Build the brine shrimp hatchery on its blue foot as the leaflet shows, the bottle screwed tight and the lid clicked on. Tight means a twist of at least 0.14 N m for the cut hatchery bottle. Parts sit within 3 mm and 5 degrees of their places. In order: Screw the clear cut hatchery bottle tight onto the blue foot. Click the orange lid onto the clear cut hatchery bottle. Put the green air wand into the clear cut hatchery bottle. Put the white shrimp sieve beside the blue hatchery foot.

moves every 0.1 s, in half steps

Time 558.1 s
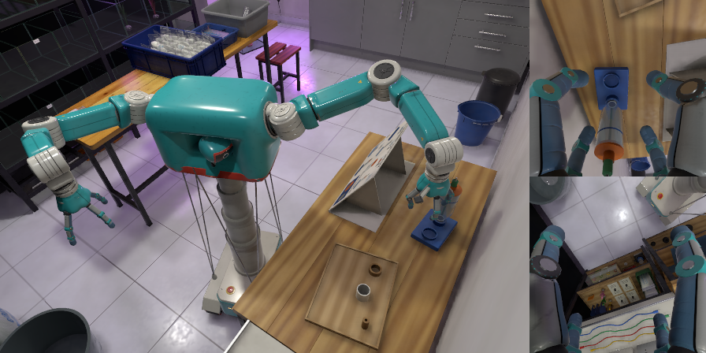C544 R357679399500600500596500471126t500427623i572500623m500572623r428500623e318644457 L598708416505600505400505500079t500546623i547500623m500453623r454500623e575639481

L428540443504500495500
L428542443504500495500
L426544442504500495500
L428544443504500495500
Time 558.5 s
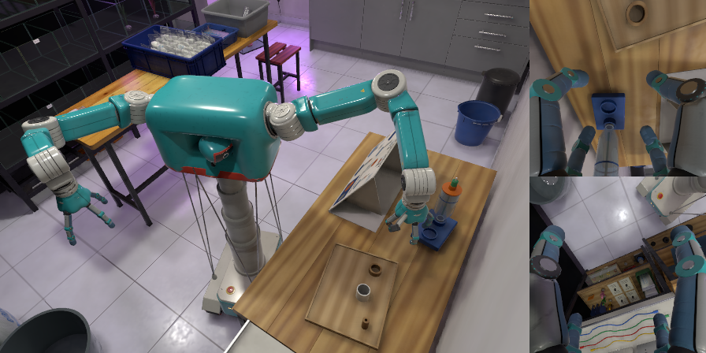C544 R357679399500600500596500471126t500427623i572500623m500572623r428500623e318644457 L582718403509599509400509500079t500546623i547500623m500453623r454500623e575640467

L429544444505500497500
L429546444503500497500
L429548444503500497500
L429550447504500495500
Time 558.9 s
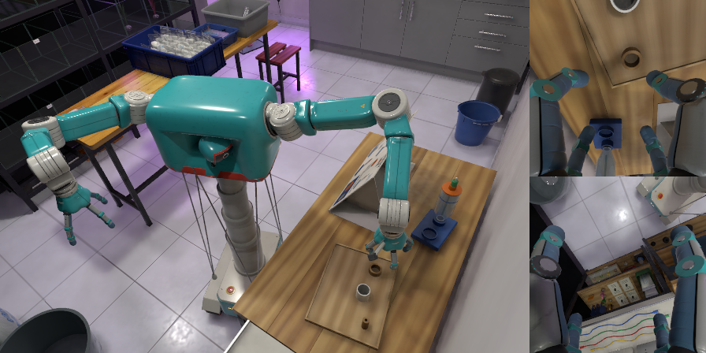C544 R357679399500600500596500471126t500427623i572500623m500572623r428500623e318644457 L567728391512599512401512500079t500546623i547500623m500453623r454500623e572644448

L432550447
L438550452503500497500e461524422
L446548459
L459538468
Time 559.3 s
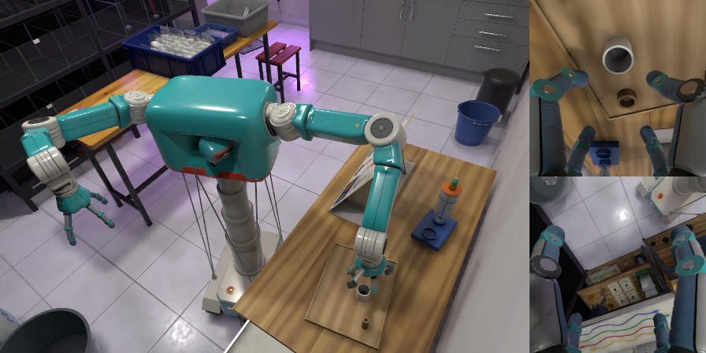C544 R357679399500600500596500471126t500427623i572500623m500572623r428500623e318644457 L553740380514598514401514500079t500546623i547500623m500453623r454500623e564650431

L476532482500500500500
L490518494
L497506500
L499498502
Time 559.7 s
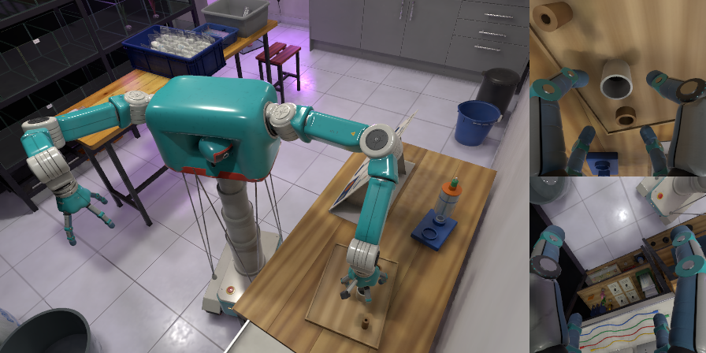C544 R357679399500600500596500471126t500427623i572500623m500572623r428500623e318644457 L550745377514598515401515500079t500546623i547500623m500453623r454500623e561653426

hold
Lt500498500i498500500m500502500r502500500
L502506501t500490500i490500500m500510500r510500500
L502522501t500497500i495500500m500505500r505500500
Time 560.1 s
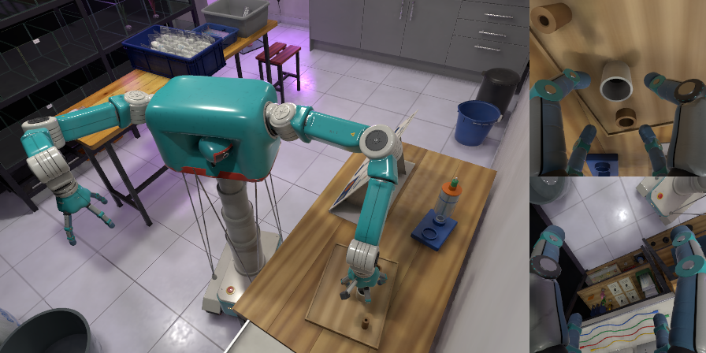C544 R357679399500600500596500471126t500427623i572500623m500572623r428500623e318644457 L550747377514598515401514500070t500541623i542500623m500458623r458500623e561654426

L502536501i499500500m500501500r501500500
L503542500500498500500t500495500i495500500m500505500r505500500
L501536498t500495500
L500526500t500495500i495500500
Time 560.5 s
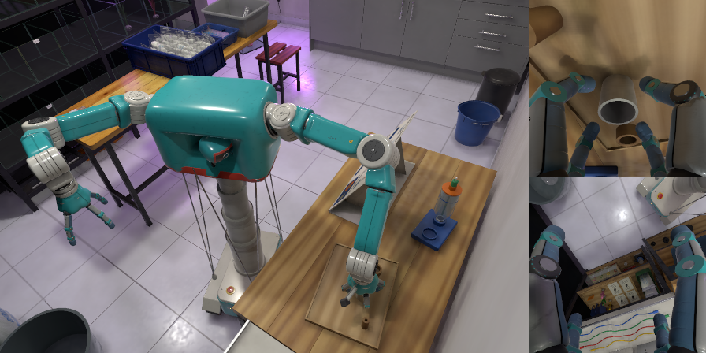C544 R357679399500600500596500472126t500427623i572500623m500572623r428500623e318644457 L550755376514598515401514500062t500537623i538500623m500462623r462500624e559658423

L500514503t500498499m500503499r504500499
Lt500491498i488500497m500512497r513500497
Lt500499500i498500500m500502500r502500500
Lt500500501r499500501
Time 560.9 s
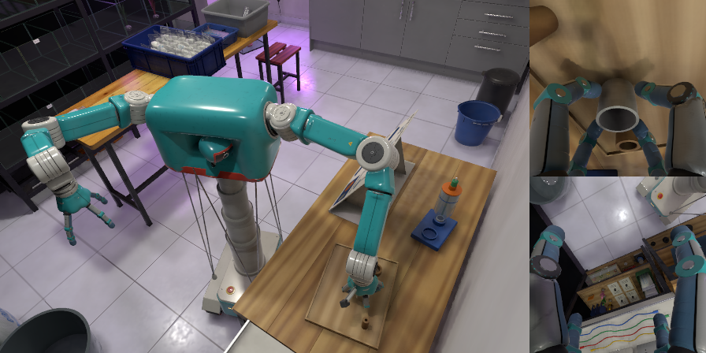C544 R357679399500600500596500471126t500427623i572500623m500572623r428500623e318644457 L550757377514598515401514500051t500533622i532500622m500469622r469500622e559659423

Lt500501501i501500501m500499501r499500501
Lt500490500i491500500m500509500r510500500
L500496500500498500500t500498499i497500499m500503499r504500499
Lt500499500i499500500m500501500r501500500
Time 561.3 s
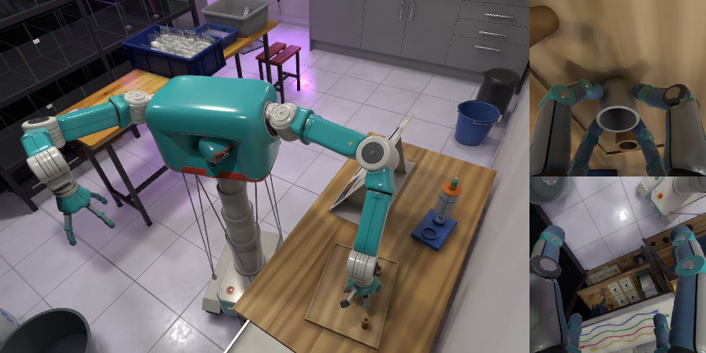C544 R357679399500600500596500471126t500427623i572500623m500572623r428500623e318644457 L550757376514598515401515499044t500529623i529500622m500472622r473500623e559659423

L499498502500500500500t500495500i496500500m500504500r505500500
L500498503500502500500t500496501i497500501m500503501r504500501
Lt500495500i496500500m500504500r505500500
Lt500496500i496500500m500505500r503500500
Lt500496498i495500498m500505498r506500497
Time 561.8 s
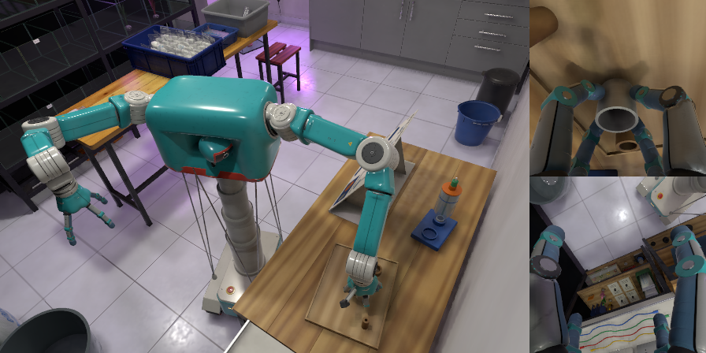C544 R357679399500600500596500471126t500427623i572500623m500572623r428500623e318644457 L550757376514598515401515500038t500525623i527500623m500474623r475500624e559660423

Lt500491496i487500495m500512495r514500494
Lt500487494i481500491m500519491r520500490
Li481500492
Lr519500492
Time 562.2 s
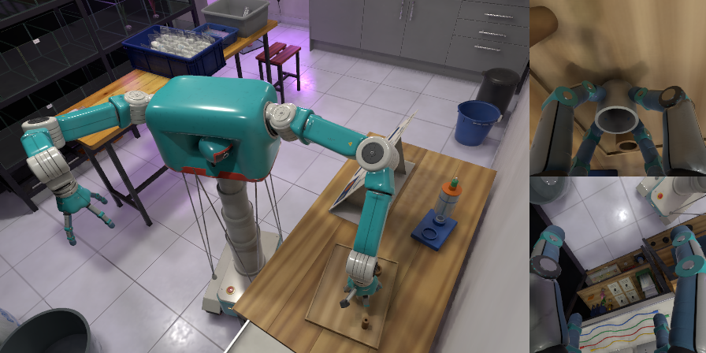C544 R357679399500600500596500471126t500427623i572500623m500572623r428500623e318644457 L550757376514598515401515500034t500524622i525500622m500476622r477500622e559660423

hold
hold
L503476503t500487495
L508456507
L526450522
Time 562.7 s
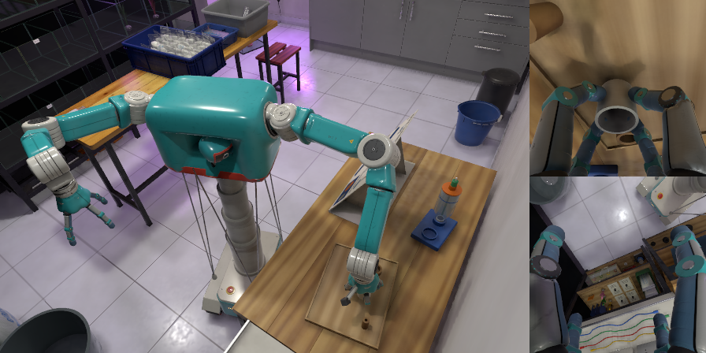C544 R357679399500600500596500471126t500427623i572500623m500572623r428500623e318644457 L551753377514598515401515500034t500523623i525500622m500476622r478500622e560657424

L548454539
L566462552
L577470558499500502500
L581476562
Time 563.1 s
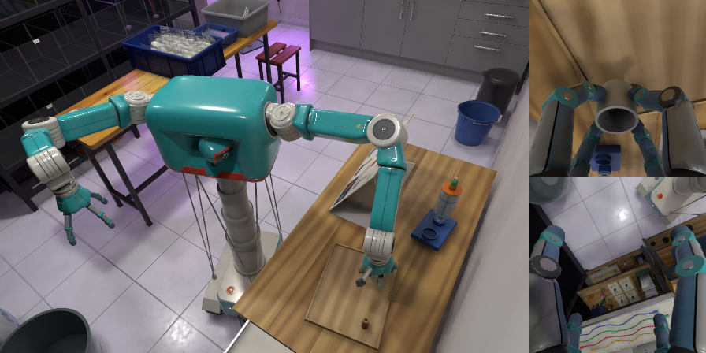C544 R357679399500600500596500471126t500427623i572500623m500572623r428500623e318644457 L564745387514598514401514500034t500523623i525500622m500476622r478500622e568651437

L580480563499502502500
L580482563
L580486563499500502500
L581488562499500502500
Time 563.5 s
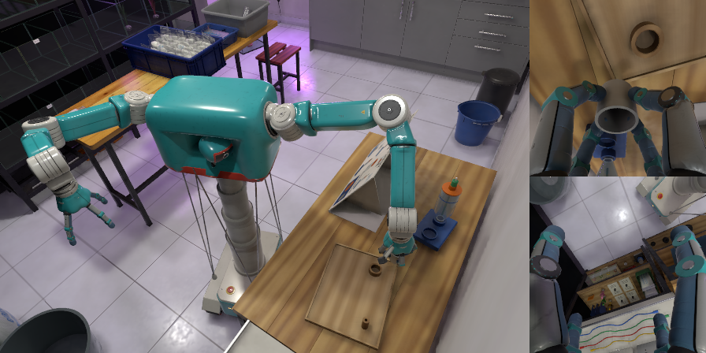C544 R357679399500600500596500471126t500427623i572500623m500572623r428500623e318644457 L581742401513598513401513500034t500523623i525500622m500476622r478500622e574645451

L581490562
L583492563499500502500
L583494563
L580500563497502500500
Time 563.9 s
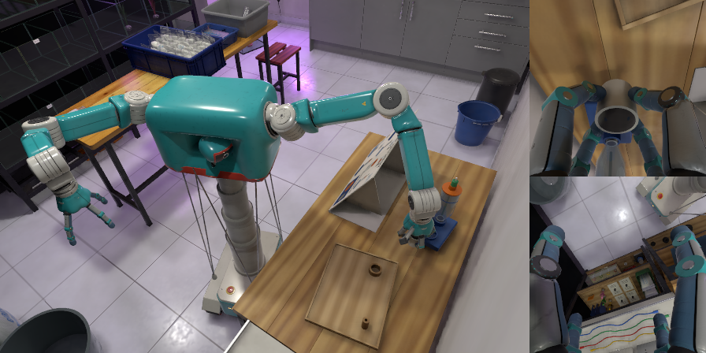C544 R357679399500600500596500472126t500427623i572500623m500572623r428500623e318644457 L599741415512599512401512500034t500523623i525500622m500476622r478500622e575642461

L577504561e505498525
L572510554
L562518545499500502500
L541526532
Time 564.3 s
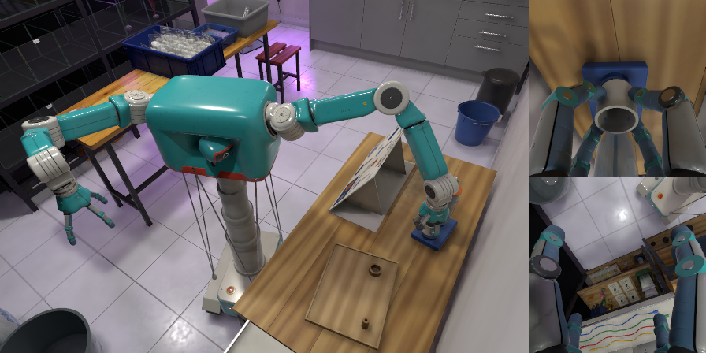C544 R357679399500600500596500471126t500427623i572500623m500572623r428500623e318644457 L614744427511599511401511501034t500523623i525500622m500476622r478500622e576642463

L518526516
L505516507
hold
hold
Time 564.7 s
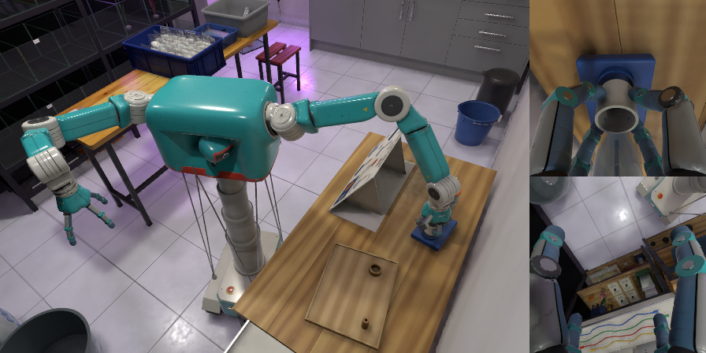C544 R357679399500600500596500471126t500427623i572500623m500572623r428500623e318644457 L617748429511599511401511501034t500523623i525500622m500476622r478500622e576644460

hold
L501500498
L501504498499500502500
L501508498500500503500
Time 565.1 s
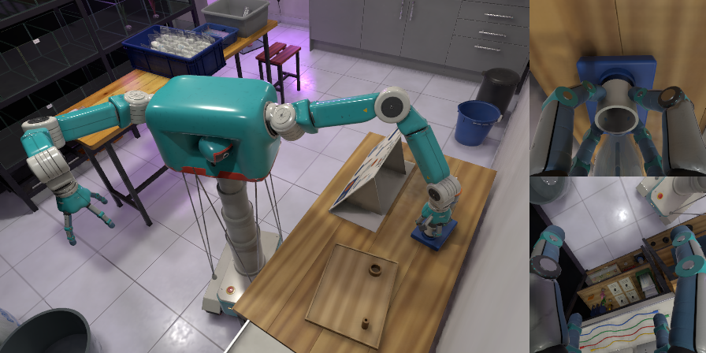C544 R357679399500600500596500471126t500427623i572500623m500572623r428500623e318644457 L617749428511599511401511501034t500523623i525500622m500476622r478500622e576644459

L502508501500500503500
L502508501
L499506502
L499506502
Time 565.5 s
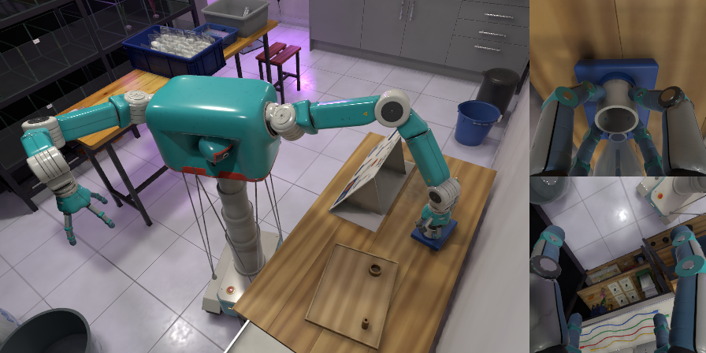C544 R357679399500600500596500471126t500427623i572500623m500572623r428500623e318644457 L617751428510599511400510501034t500523623i525500622m500476622r478500622e575646457

L502508501
L502508501
L500506500
L499506502
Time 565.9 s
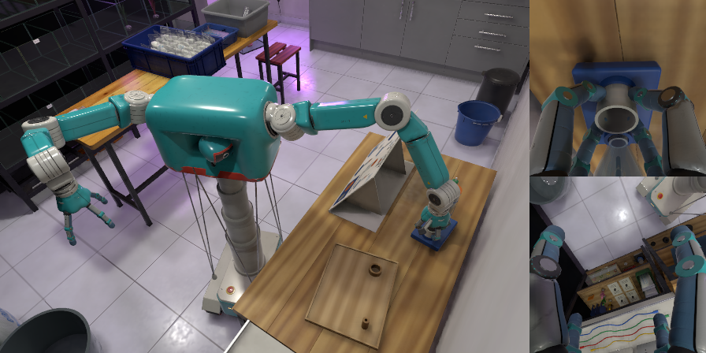C544 R357679399500600500596500471126t500427623i572500623m500572623r428500623e318644457 L617754428510599511400510501034t500523623i525500622m500476622r478500622e575647455

L500504503
L502498501
hold
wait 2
Lt500487494i481500492m501517493r518500492
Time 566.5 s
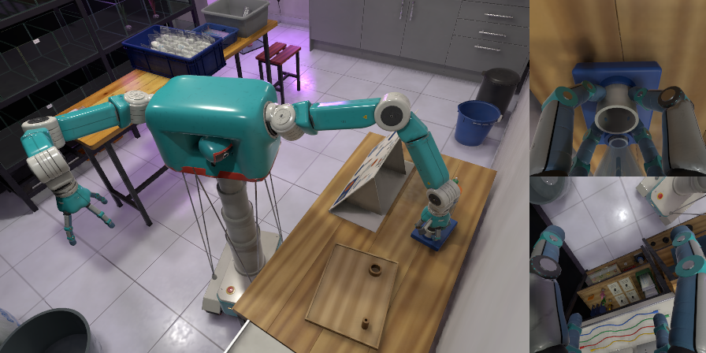C544 R357679399500600500596500471126t500427623i572500623m500572623r428500623e318644457 L617754428510599511400510501034t500523623i525500622m500476622r478500622e575647455

hold
Li482500493m501516494r517500493
Lt500494498i491500497m500508498r508500497
L500498503500498500500t500501500i500500501m500501500r500500501
Lt500502500i502500500m500499500r499500500
L499500502500500500500t500503500i503500500m500497500r497500500
L499484502500502500500t500503500i503500500m500496500r496500500
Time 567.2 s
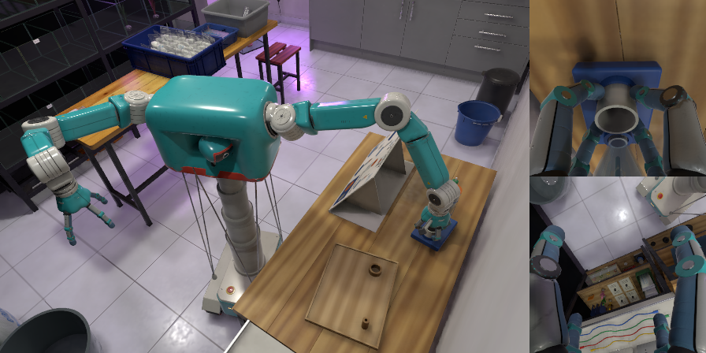C544 R357679399500600500596500471126t500427623i572500623m500572623r428500623e318644457 L617754428510599511400510500038t500526623i527500623m500474623r476500623e575647455

L499456502t500507500i507500500m500492500r491500500
L493426496i505500500m500494500e501462545
L482408487t500505500e498458551
L474400481
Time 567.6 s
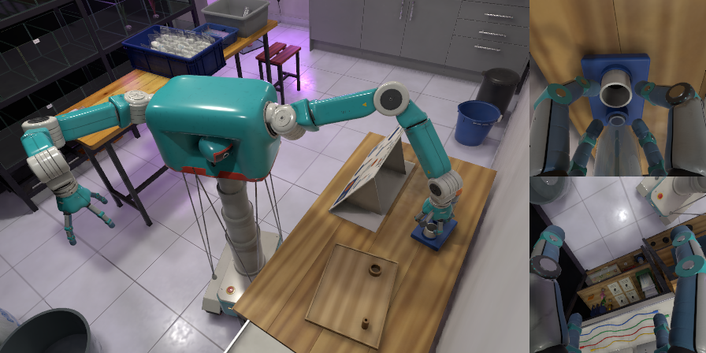C544 R357679399500600500596500471126t500427623i572500623m500572623r428500623e318644457 L615740427510599511401510501051t500532623i533500623m500468623r468500623e575640464

L465400470i501500500
L462404470r499500500
L461406469
L461410469
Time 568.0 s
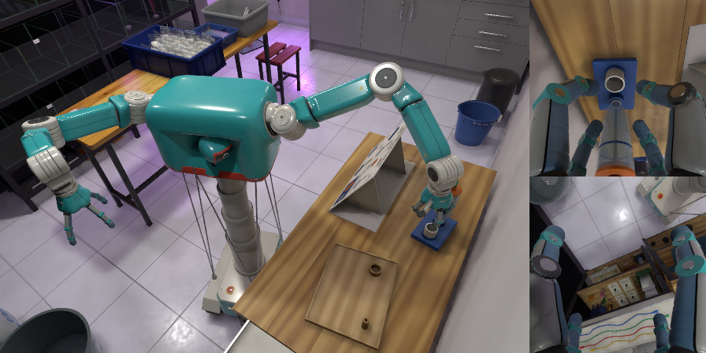C544 R357679399500600500596500471126t500427623i572500623m500572623r428500623e318644457 L607720420510599511401510501053t500533623i533500623m500467623r467500623e574634473

L464418472
L471432478
L480450486
L488470492
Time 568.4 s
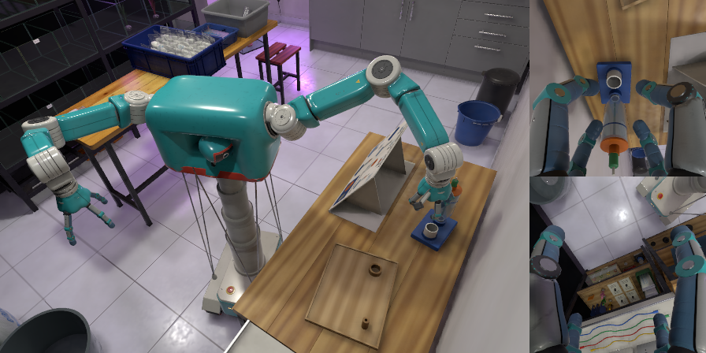C544 R357679399500600500596500471126t500427623i572500623m500572623r428500623e318644457 L601705415510599511401510501053t500533623i534500623m500467623r466500623e573631475

hold
L500496500
hold
hold
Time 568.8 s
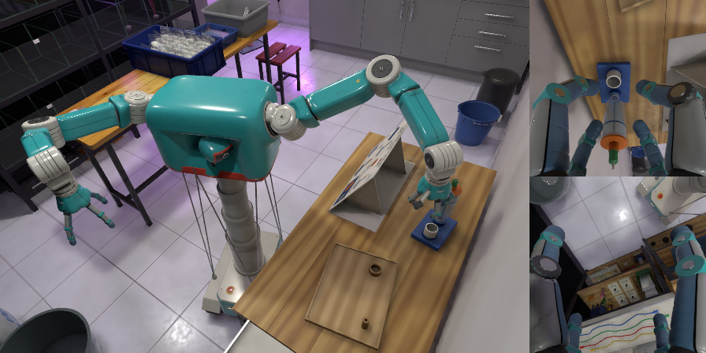C544 R357679399500600500596500472126t500427623i572500623m500572623r428500623e318644457 L600704415510599511401510501053t500533623i534500623m500467623r466500623e573631475

hold
hold
hold
hold
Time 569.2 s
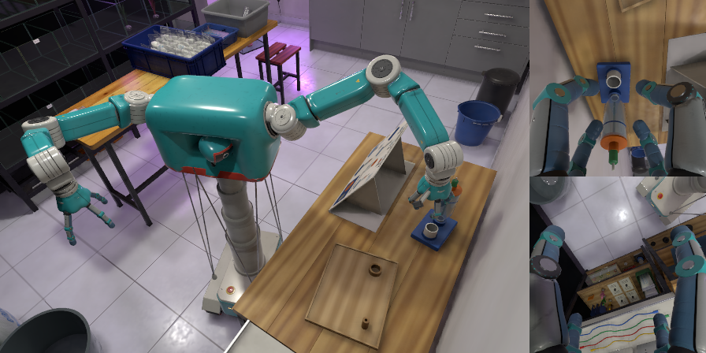C544 R357679399500600500596500471126t500427623i572500623m500572623r428500623e318644457 L600704415510599511401510501053t500533623i534500623m500467623r466500623e573631475

hold
hold
hold
hold
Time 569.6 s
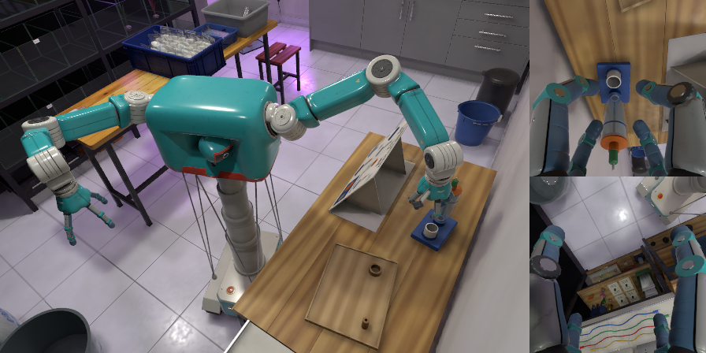C544 R357679399500600500596500471126t500427623i572500623m500572623r428500623e318644457 L600704415510599511401510501053t500533623i534500623m500467623r466500623e573631475

done
